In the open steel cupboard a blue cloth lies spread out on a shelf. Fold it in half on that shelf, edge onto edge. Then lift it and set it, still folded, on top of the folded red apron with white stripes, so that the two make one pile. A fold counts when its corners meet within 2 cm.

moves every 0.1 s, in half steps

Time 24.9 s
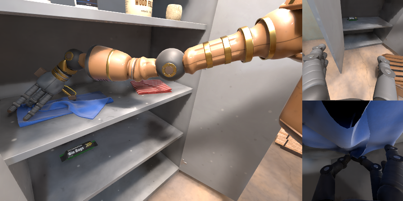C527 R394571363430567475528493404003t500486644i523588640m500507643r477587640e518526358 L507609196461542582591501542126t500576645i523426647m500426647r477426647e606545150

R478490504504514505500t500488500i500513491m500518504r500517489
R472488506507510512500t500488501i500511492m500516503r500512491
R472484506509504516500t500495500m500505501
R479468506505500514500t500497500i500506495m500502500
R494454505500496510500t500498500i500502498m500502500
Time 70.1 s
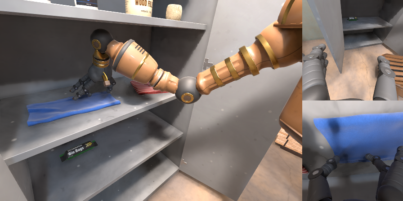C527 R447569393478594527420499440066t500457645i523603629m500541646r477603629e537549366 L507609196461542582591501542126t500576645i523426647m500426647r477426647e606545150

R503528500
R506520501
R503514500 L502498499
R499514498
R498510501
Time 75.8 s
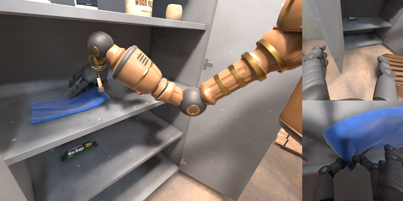C527 R442562388461579547419495441003t500484644i523583643m500505640r477578645e540556356 L507609196461542582591501542126t500576645i523426647m500426647r477426647e606545150

R505482504510500507500
R512468509522500513500
R514462509525500514500
R517460510524502512500
R516458511522502513500
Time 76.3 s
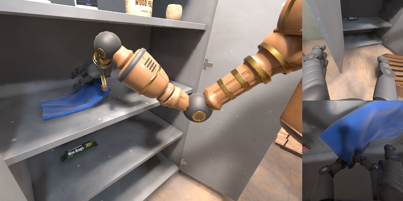C527 R445553391454565560419498441003t500484644i523583643m500505640r477578645e544560353 L508609195461541582591501542126t500576645i523426647m500426647r477426647e606545150

R511462512521502512500
R511462514523502510500 L498500501
R514464512523502510500
R509476506513500508500
R503492500505500504500
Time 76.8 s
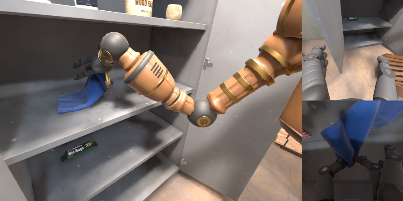C527 R447544393449550570419500441003t500484644i523583643m500505641r477578645e548563351 L507609196461541582591501542126t500576645i523426647m500426647r477426647e606545150

L500500500
R499502498 L500500500
hold
hold
hold
hold
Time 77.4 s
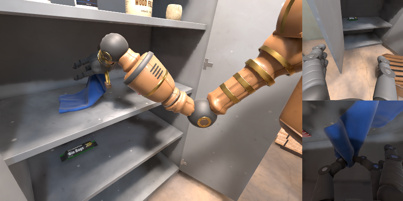C527 R447545393449550570419500442003t500484644i523583643m500505640r477578645e548563350 L507609196461542582591501542126t500576645i523426647m500426647r477426647e606545150

L502496499
L502494499
Re504494499 L500492500e498492501
Re507490500 L500488500e500490503
Re507488500 L500486500e500486503
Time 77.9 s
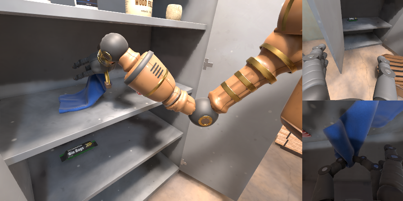C527 R447545393449550570419500442003t500484644i523583643m500505640r477578645e549562350 L507607196461542582591501542126t500576645i523426647m500426647r477426647e606543149

Re507488500 L500484500e501484502
Re509486498 L500480500e500480500
Re512484499 L500476500e500478500
R503500500e512482499 L503474500e500474500
R500502500e512480499 L500472500e500472500
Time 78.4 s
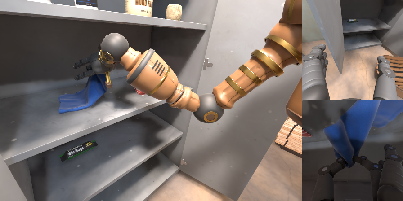C527 R447545394449550570419500442003t500484644i523583643m500505640r477578645e552558350 L507601196461542582591501542126t500576645i523426647m500426647r477426647e606538150

R496502498e509476496 L500470500e500470500
Re511474494 L502468499e500468500
Re513474498 L502466499e500466500
Re513472498 L500464500e500466500
Re513470498 L500462500e500464500
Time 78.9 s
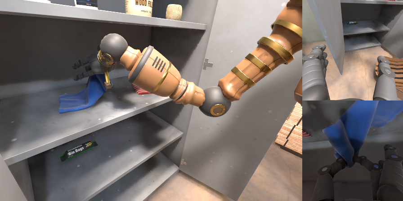C527 R447545393449550570419500442003t500484644i523583643m500505640r477578645e555551349 L507592196461542582591501542126t500576645i523426647m500426647r477426647e606529149

R503500500e514468499 L501462502e501462502
R503500500e514466499 L501460502e501460502
Re513464498 L500458500e500458500
Re510464497 L500456500e499458498
Re510464497 L500454500e500456497
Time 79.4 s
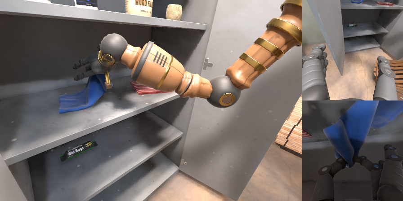C527 R447545393450550570419500442003t500484644i523583643m500505640r477578645e558542348 L507580196461542582591501542126t500576645i523426647m500426647r477426647e606518149

Re510464497 L500454500e500454497
Re509464498 L500454500e500454497
Re508464497 L500454500e499454496
Re508464497 L500454500e500456497
Re506462498 L500456500e502458499
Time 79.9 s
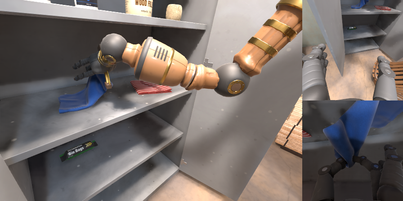C527 R447545393450550571419500442003t500484644i523583643m500505640r477578645e561532347 L507568196461542582591501542126t500576645i523426647m500426647r477426647e606505148

Re505462496 L501458502e500458500
Re505462496 L501460502e501460502
Re503462498 L500460500e500460500
Re503462498 L500458500e500460500
Re503460498 L500458500e500460500
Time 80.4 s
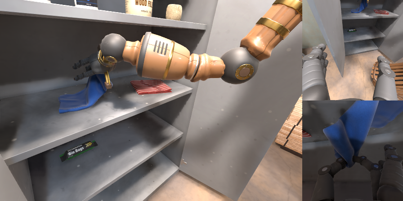C527 R447545393449550570419500442003t500484644i523583643m500505640r477578645e562521347 L507556196461542582591501542126t500576645i523426647m500426647r477426647e606494148

Re500458497 L502458499e500458500
Re500458497 L502458499e500458500
Re499458498 L500458500e500458500
Re498458497 L500458500e500460500
Re496458498 L500460500e500462503
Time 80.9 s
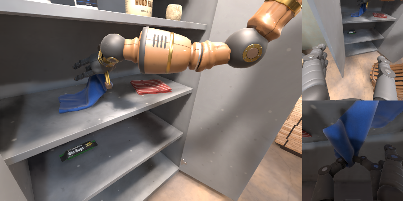C527 R447545393449550570419500442003t500484644i523583643m500505640r477578645e562510346 L507546196461542582591501542126t500576645i523426647m500426647r477426647e606482148

Re496456498 L500462500e500464503
R500498500e493456498 L500464500e499466506
Re492456499 L501466502e500466507
Re492460499 L503468500e501468504
R503496500e494466499 L502470499e501470502
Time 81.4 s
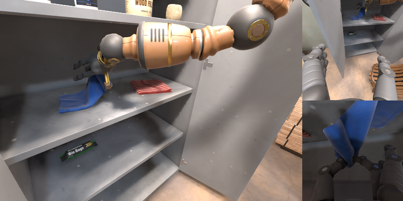C527 R447545393449550570419500441003t500484644i523583643m500505640r477578645e560498345 L507536196461542582591501542126t500576645i523426647m500426647r477426647e606473150

R503496500e494472499 L502472499e500474500
R501498502e493474500 L498476501e498478501
R500500503e493476500 L497478502e498480501
Re493478500 L498480501e500482500
L500482500e500484500
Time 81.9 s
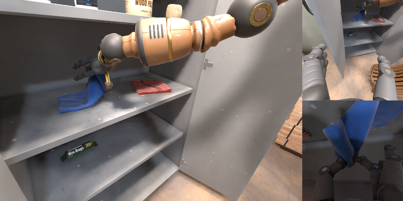C527 R447545394450550571419500442003t500484644i523583643m500505640r477578645e558491345 L507530196461542582591501542126t500576645i523426647m500426647r477426647e606467150

L503486500e500486500
L503488500e502488499
R499496498 L502492499e500490497
R499498498 L502494499e500494497
hold
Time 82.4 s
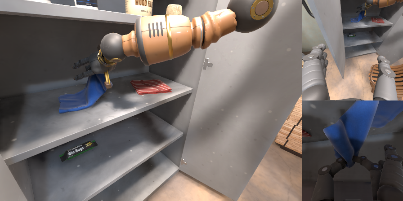C527 R447545393449550570419500442003t500484644i523583643m500505640r477578645e557488345 L507528196461542582591501542126t500576645i523426647m500426647r477426647e606464150

L500498500
hold
hold
R512474523508502507500
R524450545515504514500
R528440554519506516500
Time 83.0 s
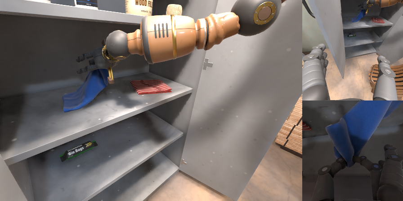C527 R450538400448542575418499443003t500484644i523583643m500505640r477578645e561490347 L507528196461542582591501542126t500576645i523426647m500426647r477426647e606464150

R531444554520506517500
R536452558519506516500
R540462560518506514500
R541472564516508511500
R548482567512508509500
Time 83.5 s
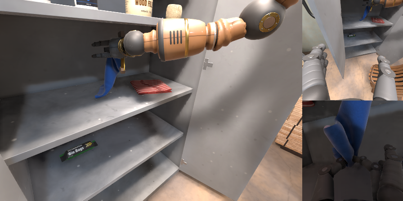C527 R460527416449523583415497448003t500484644i523583643m500505640r477578645e572492355 L507528196461541582591501542126t500576645i523426647m500426647r477426647e606464150

R553488570508508507500
R559492571504508505500
R559498565500508503500
R562506556498508501500
R561516544493508498500
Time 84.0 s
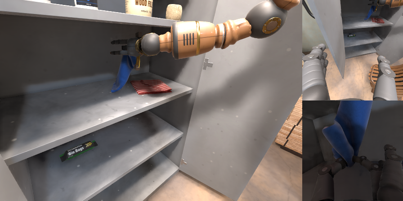C527 R477527434454521586411494454003t500484644i523583643m500504640r477578645e583491368 L507528196461542582591501542126t500576645i523426647m500426647r477426647e606464150

R561522534488508494500
R561528524483506490500
R562534519480504490500
R559536515478504491500
R556536515479504488500
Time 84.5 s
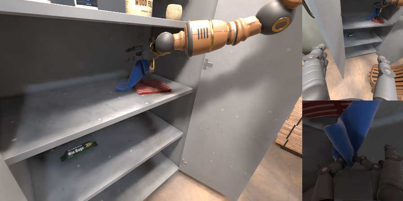C527 R493536440460539583409494459003t500484644i523583643m500504640r477578645e596488377 L507528196461541582591501542126t500576645i523426647m500426647r477426647e606464150

R553536517479504488500
R552536519480504490500
R549536515480502490500
R546538515479502488500
R545538516480502490500
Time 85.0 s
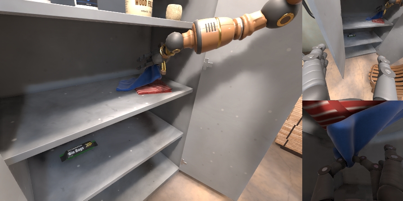C527 R507547444467558574408496462003t500484644i523583643m500504640r477578645e604483385 L507528196461541582591501542126t500576645i523426647m500426647r477426647e606464150

R542536516482502489500
R538536514482502489500
R531534514482502489500
R528532514476504485500
R524528512474504485500
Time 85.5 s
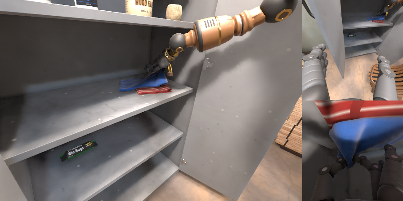C527 R516557448476575562407500464003t500484644i523583643m500504640r477578645e606478391 L507528196461542582591501542126t500576645i523426647m500426647r477426647e606464150

R515516506482502489500
hold
hold
R502498499498500501500
hold
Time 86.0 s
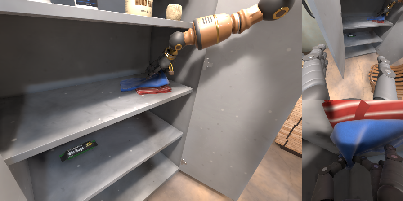C527 R517559448479579558406501465003t500484644i523583643m500504640r477578645e605477394 L507528196461542582591501542126t500576645i523426647m500426647r477426647e606464150

R500500500
hold
hold
hold
hold
